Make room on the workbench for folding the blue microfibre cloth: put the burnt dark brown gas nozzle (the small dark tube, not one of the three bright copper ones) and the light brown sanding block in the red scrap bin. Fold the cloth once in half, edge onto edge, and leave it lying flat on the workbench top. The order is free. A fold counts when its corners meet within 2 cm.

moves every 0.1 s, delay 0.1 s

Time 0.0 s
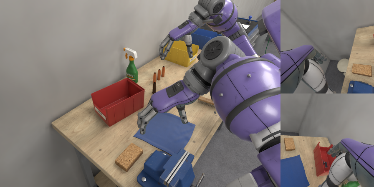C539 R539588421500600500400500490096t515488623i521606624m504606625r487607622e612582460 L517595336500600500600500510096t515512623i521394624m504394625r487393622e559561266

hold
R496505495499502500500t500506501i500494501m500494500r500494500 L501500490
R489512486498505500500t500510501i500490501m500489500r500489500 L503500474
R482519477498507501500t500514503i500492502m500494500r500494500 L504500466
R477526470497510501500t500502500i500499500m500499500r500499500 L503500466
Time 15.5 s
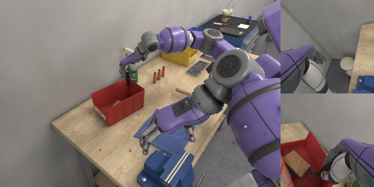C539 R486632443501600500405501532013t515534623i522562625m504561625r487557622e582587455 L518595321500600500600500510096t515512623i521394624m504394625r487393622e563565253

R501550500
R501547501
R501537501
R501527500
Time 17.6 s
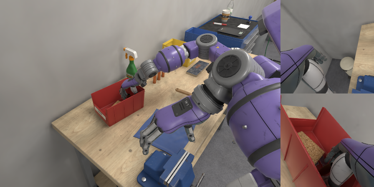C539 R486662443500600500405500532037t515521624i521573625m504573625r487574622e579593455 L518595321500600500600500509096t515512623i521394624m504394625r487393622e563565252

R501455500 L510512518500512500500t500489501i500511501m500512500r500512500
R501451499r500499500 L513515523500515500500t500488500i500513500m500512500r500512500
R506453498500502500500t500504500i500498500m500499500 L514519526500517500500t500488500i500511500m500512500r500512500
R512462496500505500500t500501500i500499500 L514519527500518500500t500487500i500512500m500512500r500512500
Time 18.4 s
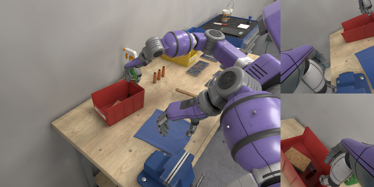C539 R492633442500600500413500549033t515524624i521571625m504572625r487573622e585588457 L529609342500600500593500463046t515483624i521423626m504422625r488422622e557571257

R514500495500519500500e497500499 L514519526500518500500t501483497i500510498m500505499r500504500e492509510
R515501495500518499500 L514519526501518500500t500499500i500502500m500502500
R516503495500518499500 L514519527501519500500t500493499i500506499m500504499
R516502494500518500500 L514519527500518499500t499506501i500497501m500501500
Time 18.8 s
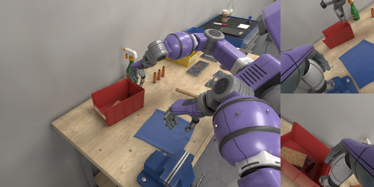C539 R499633439500600500430500572035t515522624i521572625m504572625r487573622e584588456 L536618354500600500579500438030t516474623i521430625m504427625r488427622e553576262

R516502494500519500500 L514519526500517499500
R516503495500519499500 L514519526500518500500
R516503494500518499500 L514519526501518500500
R516503494500518499500 L514518526501518500500
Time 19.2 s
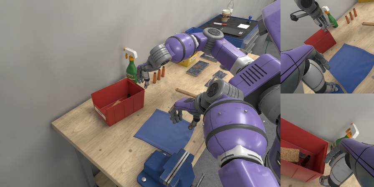C539 R506634437499600500454500589035t515522624i521572625m504572625r487573622e583586455 L542626365500600499558499419035t515478624i521428625m504428625r488427622e549583269

R516503494500518499500 L514518526500518500500
R517503495500519499500e493499497 L514519527500518500500e494512521
R516503495500518500500e494498497 L514519527501517500500e495512521
R516503494500518500500e495490495 L514519527501518500500
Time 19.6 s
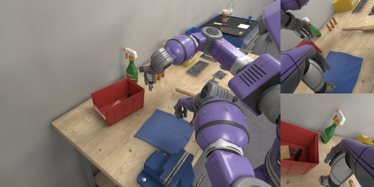C539 R513635434500600500481500598035t515522624i521572625m504572625r487573622e580584454 L549634377500600500534500406035t515478624i521428625m504428625r488427622e546589278

R515503494500518499500e494486493 L514519526500518500500
R515504495500519499500e494484492 L514519527500518500500
R513505496500519500500e494483491 L514519527501518500500
R512506496500518500500e494484491 L514518527501518500500
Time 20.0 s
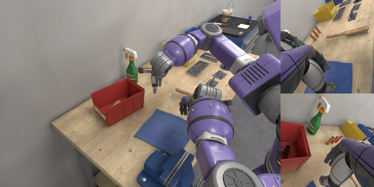C539 R520637432499600500509500600035t515522624i521572625m504572625r487573622e578579451 L555643389500600499507499400035t515478624i521428625m504428625r488427622e544595290

R513511496500517499500e494489492 L514518525500518500500
R513517496500514499500e494492493 L513518524500518500500
R510531497499508500500e493494493 L512517522501517500500
R507544497 L510516519501516500500
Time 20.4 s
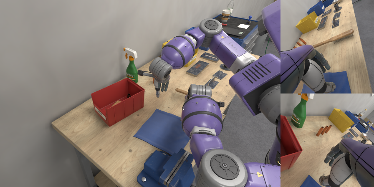C539 R525643430500600501531500595035t515522624i521572625m504572625r487573622e575574448 L561651400500600500479500402035t515478624i521428625m504428625r488427622e545603302

R504541498 L507520514500510500500
R501531500 L505523510
R500516500 L503515505
hold
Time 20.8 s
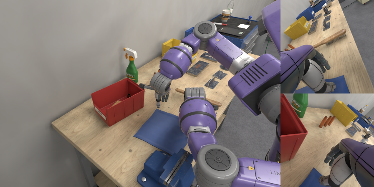C539 R527659430500600500532500595035t515522624i521572625m504572625r487573622e571576445 L564660406501600499468500405035t515478624i521428625m504428625r488427622e548610310

hold
hold
R500514501 L499513501
R500526500 L499525502e504523501
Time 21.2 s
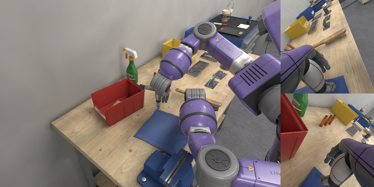C539 R527660429499600500532500595035t515522624i521572625m504572625r487573622e570577445 L564660406500600500468500405035t515478624i521428625m504428625r488427622e548610310

R499525500 L499524501e505525500
R500519500500499500500 L500519500e505522499
R500515500 L500515500e505518499
R501513500 L500514500e504515499
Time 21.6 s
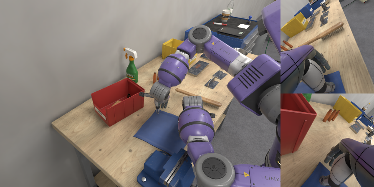C539 R527671429500600500531500595035t515522624i521572625m504572625r487573622e566580444 L564670406501600500468500405035t515478624i521428625m504428625r488427622e550620310

R500508500 L500508500500499501500e502508499
R500503500 L500503500
Rt500499501 L500503500500500500500
Rt500498501
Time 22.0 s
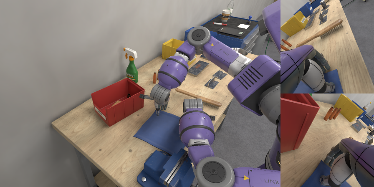C539 R527673429499600500531501595034t515523624i521572625m504572625r487573622e565581443 L564673406500600500468500405035t514478624i521428625m504428625r488427622e551624310

Rt500500501i500498500m500498500r500497500 Lt501498501i500503500m500502501r500503500
Rt500503500i500496500m500496500r500495500 Lt501496501i500505500m500504501r500505500
Ri500495500m500496500r500495500 Li500505500m500505500r500505500
Rt500504500i500495500m500496500r500495500 Lt501494500i500506500m500506500r500505500
Ri500495500m500496500r500495500 Lt501493500i500506500m500506500r500505500
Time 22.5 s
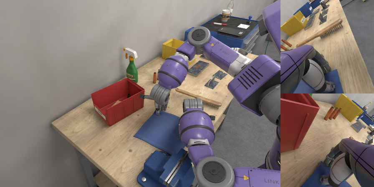C539 R527673429499600499531501595029t514524624i521568625m504568625r487568622e565581443 L564672406499600500468500405029t514477625i521433626m504432626r488432622e551623310

Ri500495500m500496500r500495500 Lt501496500i500506500m500505500r500505500
Rt501504500i500495500m500495500r500495500 Lt500498500i500506500m500506500r500505500
Rt501505500i500495500m500495500r500495500 Lt500499499i500506500m500506500r500505500
Ri500495500m500495500r500495500 Li500506500m500506500r500505500
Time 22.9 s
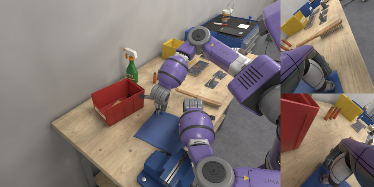C539 R527673429499600499531501595022t514525624i521562625m504563625r487562622e565581443 L564672406499600500468499405021t514476625i521440626m504439626r488438622e551623310

Rt500501500i500495500m500495500r500495500 Li500506499m500506499r500505500
Ri500495500m500495500r500495500 Li500506500m500506500r500505500
Ri500495500m500495500r500494500 Li500506500m500506500r500505500
Ri500494500m500495500r500494500 Li500505499m500505500r500505500
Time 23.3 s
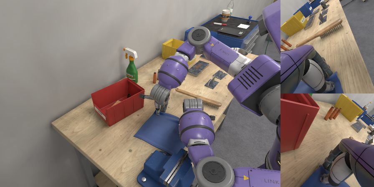C539 R527673429499600499531501595016t514525625i521556626m504557625r487556622e565581443 L564673406499600500468499405015t514476624i521447626m504446626r488445622e551623310

Ri500494500m500495500r500494500 Li500506498m500506499r500505500
Ri500494499m500495500r500494500 Lt501493499m500501499r500506500
Ri500495498m500495500 Lt501487498i500504499m500502499
Rt501504500i500499500 Lt502486498m500502499
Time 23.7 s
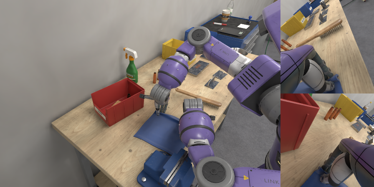C539 R527673429499600499531501595009t514525625i521549625m504551625r487548622e565581443 L564673406499600500468500405009t514476624i521454624m504451625r487451622e551623310

Rt501509499i500498499m501499499 Lt502487498i499504498
Rt501513497i499495498m501499498 Lt502490498i499505498m500503499
Rt501513498
Rt501511498m500498499
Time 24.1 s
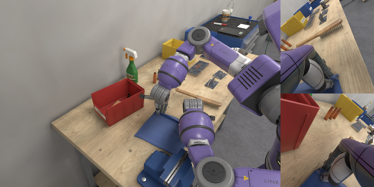C539 R527673429499600499531501595004t515529624i521547624m504549625r487547622e565581443 L564673406499600500468500405003t514471624i521453625m504452625r488453622e551624310

Lt502490498
hold
Ri500494498
Lm501503499
R500502501t501510498 L499501500
R496493495t501511498m500497500 L495493494
